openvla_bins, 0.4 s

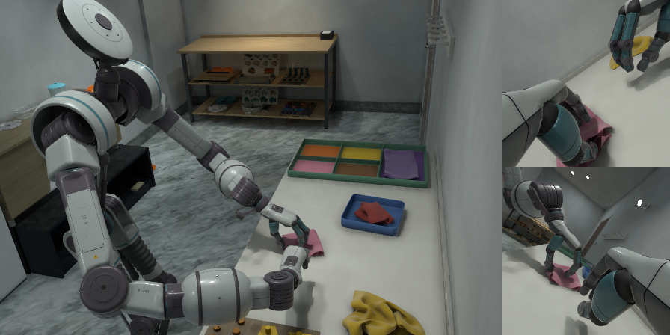R 151 324 1455, 30 46 84, 28 -88 38, 12, tips 22 42 153, 30 74 155, 6 74 154. L 145 273 1629, 31 88 36, -90 15 41, 40, tips 21 -28 153, 30 -88 154, 6 -89 154. Base. Camera 1024, -7 -89 -45

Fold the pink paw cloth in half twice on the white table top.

131 129 125 128 128 128 26 128 128 128 128 128 128 128 128 128 130 132 130 139 113 156 87 128 128 128 128 128 128 128 128 128 128 128 128
